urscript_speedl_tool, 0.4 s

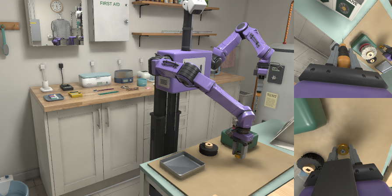R 480 603 1062, 0 100 0, 57 0 -82, 38. L 683 335 1370, 0 100 0, -43 0 -90, 30. Base. Camera 657, 1 29 96, 100 -2 0

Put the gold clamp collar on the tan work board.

speedl(in_tool([0.000, -0.002, 0.004, 0.00, 0.00, 0.00]), a=5) # right
rq_move(255) # right
speedl(in_tool([0.000, 0.000, 0.000, 0.00, 0.00, 0.00]), a=5) # left
rq_move(198) # left
set_base([0.000, 0.000, 0.000])
